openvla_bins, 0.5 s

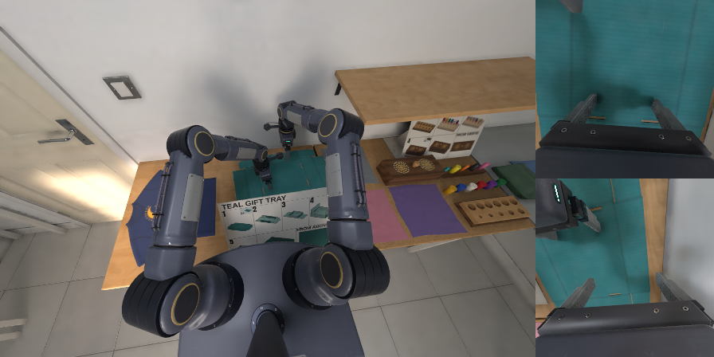R 83 -149 925, 1 57 82, -13 -81 56, 110. L 3 0 927, 20 48 85, 21 83 -52, 100. Base. Head -8 58. Camera 809, 0 -53 -85

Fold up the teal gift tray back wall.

128 128 128 128 128 128 255 128 130 131 128 128 128 232 128 128 128 128 128
